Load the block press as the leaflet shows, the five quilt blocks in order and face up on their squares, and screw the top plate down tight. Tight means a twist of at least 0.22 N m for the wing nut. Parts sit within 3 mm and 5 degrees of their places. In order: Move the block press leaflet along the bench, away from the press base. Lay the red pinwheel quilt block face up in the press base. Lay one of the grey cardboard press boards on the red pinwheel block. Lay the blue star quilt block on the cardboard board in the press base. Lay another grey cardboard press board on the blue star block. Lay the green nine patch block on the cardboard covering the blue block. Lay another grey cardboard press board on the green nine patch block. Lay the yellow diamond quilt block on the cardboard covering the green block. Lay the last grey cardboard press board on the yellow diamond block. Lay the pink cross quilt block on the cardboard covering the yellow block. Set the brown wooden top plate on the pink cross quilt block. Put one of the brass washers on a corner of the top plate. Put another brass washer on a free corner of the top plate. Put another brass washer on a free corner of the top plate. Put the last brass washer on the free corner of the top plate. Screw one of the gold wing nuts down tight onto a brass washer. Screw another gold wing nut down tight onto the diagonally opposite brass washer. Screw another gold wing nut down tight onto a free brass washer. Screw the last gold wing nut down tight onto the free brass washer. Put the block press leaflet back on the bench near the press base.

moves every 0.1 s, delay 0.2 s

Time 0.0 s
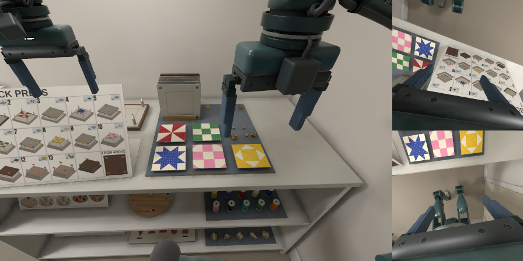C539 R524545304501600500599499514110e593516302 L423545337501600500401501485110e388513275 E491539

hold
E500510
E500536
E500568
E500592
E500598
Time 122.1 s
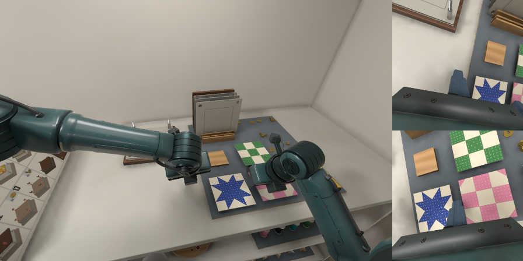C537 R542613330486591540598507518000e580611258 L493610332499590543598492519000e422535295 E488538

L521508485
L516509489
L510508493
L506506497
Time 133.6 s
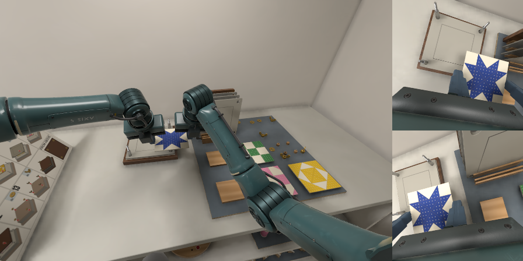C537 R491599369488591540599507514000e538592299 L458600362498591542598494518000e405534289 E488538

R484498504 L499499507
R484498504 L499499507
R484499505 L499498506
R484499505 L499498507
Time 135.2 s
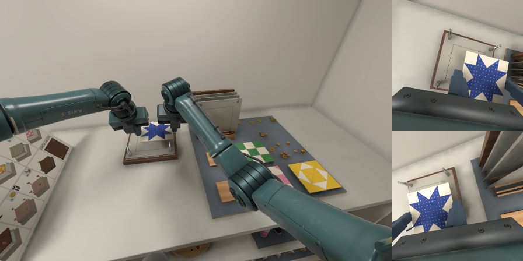C537 R476599380488591541599507513000e527580305 L443600373498591542598494517000e403536289 E488538

R484498505 L500499507
R483498504 L500499507
R484498504 L500499507
R484498504500499502500 L500499507
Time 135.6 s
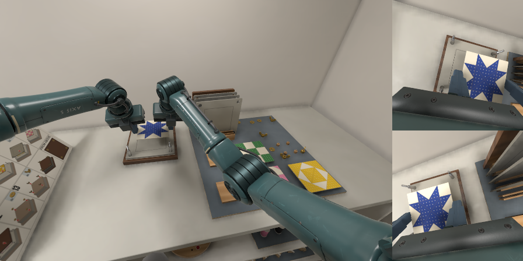C537 R472599383489591540599507513000e523576306 L439600376499591542598494517000e403537289 E488538

R485499503 L501500506
R486501502 L502502506501502498500
R488503501 L505504504
R490505500 L507506503
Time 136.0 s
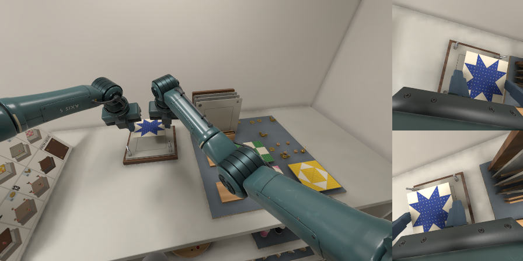C537 R469599385489591540599506513000e520571307 L436600379499591542598494517000e404538289 E488538

R491507498 L508507502
R491508498 L508508501
R492508498 L509508500
R492507497 L510508500
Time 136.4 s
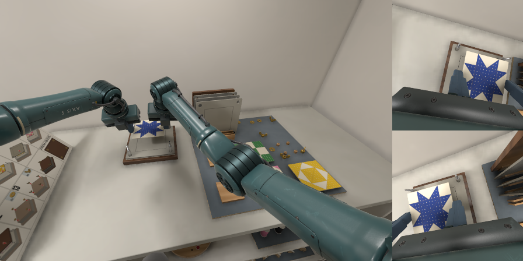C537 R468602387489591541599506513000e519570307 L435602380499591542598494516000e405540289 E488538

R492507497 L510508501
R492507498 L510508501
R492508497 L510509500
R492508497 L510509500
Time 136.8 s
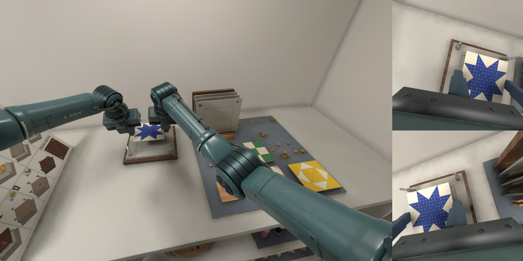C537 R467606387489591541599506513000e519572306 L434606380499591542598494516000e405542290 E488538

R492508497 L510508501
R492507498 L510507501
R492505497 L510506501
R491502497 L510504501
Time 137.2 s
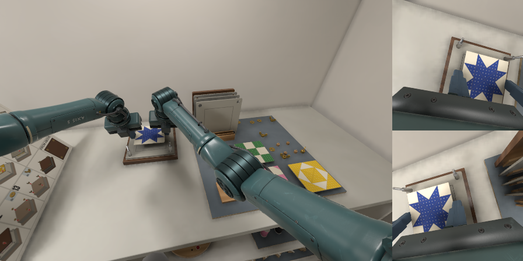C537 R467609387489591541599506513000e519573305 L435610380499591542598494516000e405544290 E488538

R491500497
L510500500
hold
hold
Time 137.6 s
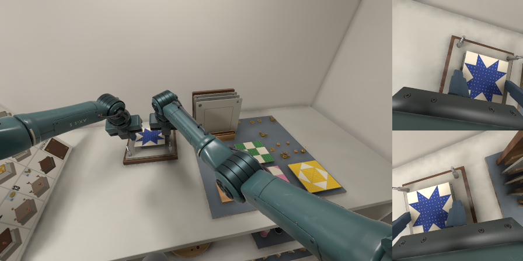C537 R467612386489591541599506513000e519573305 L434612380499591542598494516000e406545290 E488538

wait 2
R492499498
hold
R492499497 L511500501
R492500497 L511501500
R492501497 L511502500
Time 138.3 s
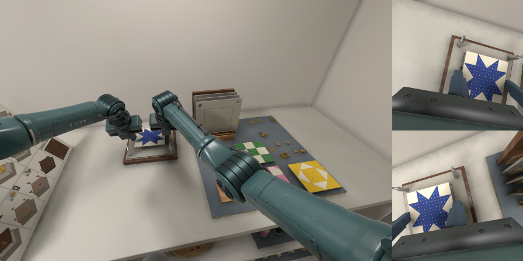C537 R467612386489591541599506513000e519574305 L435612380499591542598494516000e406545290 E488538

R492501497 L511502500
R492501497 L511502500
L510502500
R491500498 L510502501
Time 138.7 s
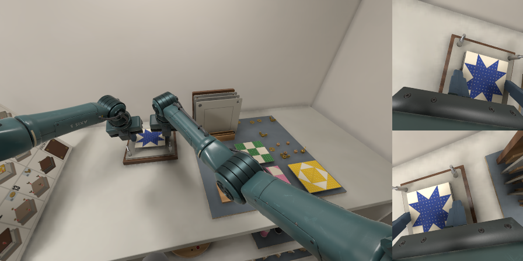C537 R468613386489591541599506513000e519574305 L435613380498591542598494516000e406546290 E488538

R491501498 L510501501
hold
R492500497 L511500500
hold
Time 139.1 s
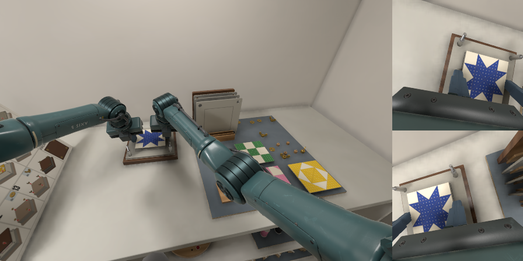C537 R468614387489591541599506513000e519574305 L435614380498591542598494516000e406546290 E488538

hold
L510500501
hold
hold
hold
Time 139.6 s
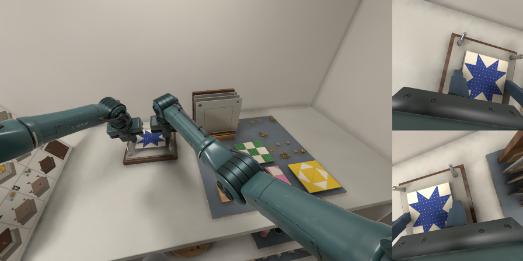C537 R468614386489591541599506513000e519574305 L435615380498591542598494516000e406546290 E488538

R493498497 L508498499
R495498498 L506498499
R498498498 L504498500
R500498499 L503499500
R502499500 L500499499500500499500
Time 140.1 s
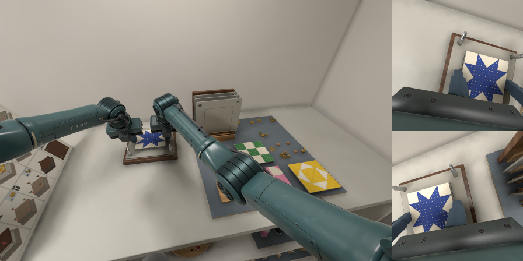C537 R468614386489591541599506513000e520575305 L435614380499591542599494516000e406546290 E488538

R502499500 L498499499
R502499501
L499499500
R501500500
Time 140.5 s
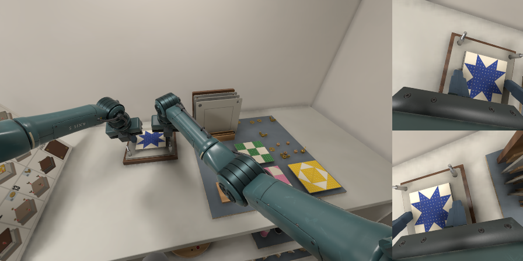C537 R468613386487591540599508514000e521576304 L434614380500591542599493516000e405546289 E488538

hold
hold
R500498500 L500498500
R501494499500500500516 L499495499
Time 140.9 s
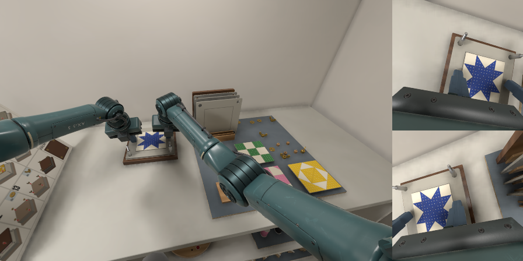C537 R469613386487591540599508514000e521576304 L434614380500591542598492516000e405546289 E488538

R502489499 L499489498
R503485498500501501500 L497485498500501500500
R504478496499503501500 L493480500500502500500
R506473495499506501500 L489477501500503500500
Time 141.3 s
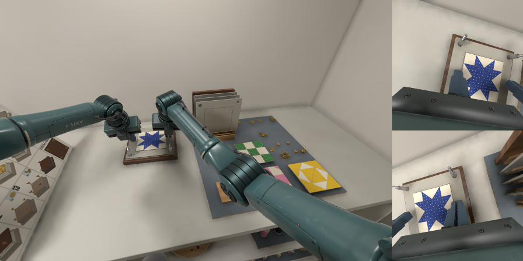C537 R469611386487591540599508514008e521576305 L434612379500591542598492516000e404545289 E488538

R508469494499510502500 L485478502500505499500
R509468493499513503500 L481479504500506499500
R510467491499514504500 L477478505500507500500
R512467490498515504500 L476477505500508500500
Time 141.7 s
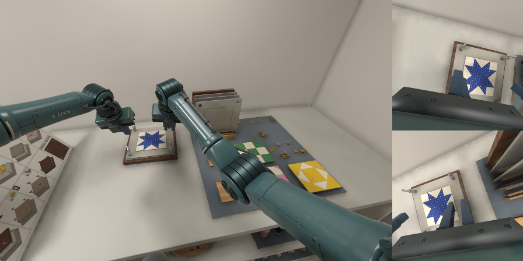C537 R472600384488591541599511505016e522575305 L430602379503591542599492511000e400541287 E488538

R514469491497515504500 L479480504500507500500
R514472494497515504500 L484485503500505500500
R515478497496515504500 L490491502500503500500
R516483498495515504500 L495496501
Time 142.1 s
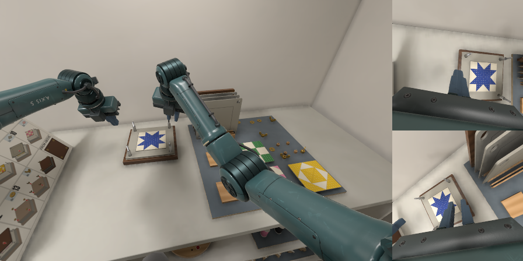C537 R477586380491591540597517483016e522574306 L420593381508591542600492500000e398539286 E488538

R516486500495515505500 L498499501
R516487502495515505500
R516488502495514504500
R516488501495514504500
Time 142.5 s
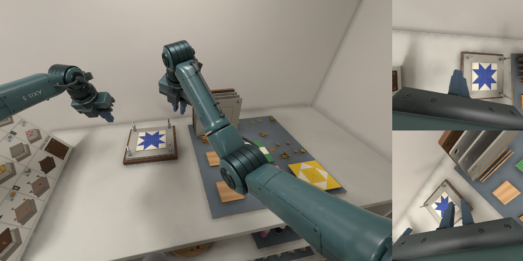C537 R484577378494593536589521461016e522570308 L417591382509591542600492497000e398538285 E488538

R517489501495514504500
R517490503495514504500e514489510
R519492504496514503500e536485518
R522497503495515502500e541484517
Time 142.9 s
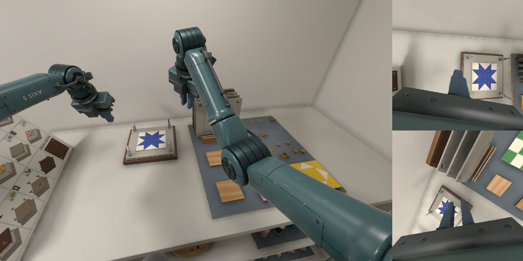C537 R491572379495595530577523441016e522566310 L417591382509591542600492497000e398538285 E488538

R524501504494515502500e531486511
R522503505493515502500e521488508
R522503506494515502500e516489506
R522502506494515501500e513489505 L500499500
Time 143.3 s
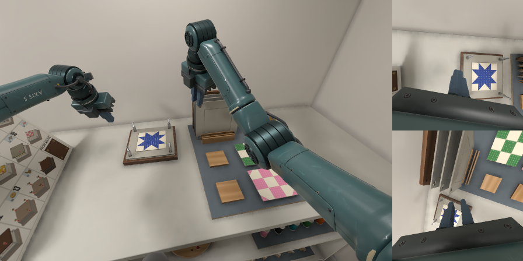C537 R500571380497597524561521424016e536560316 L417591382509591542600492497000e398538286 E488538

R522501506494515501500
R522503506494515501500e511489503
R521502506495515501500
R521502505495515501500
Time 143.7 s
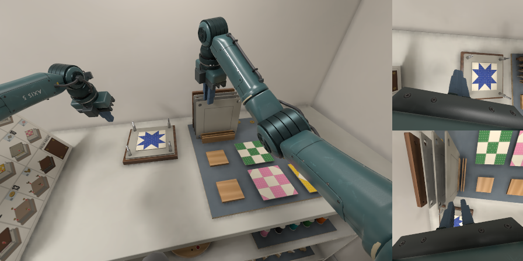C537 R509571382500599515542514410016e542554319 L417590382509591542600492497000e397538286 E488538

R520503505494515502500
R520502505495514501500
R520502505495513501500
R518502505495512501500
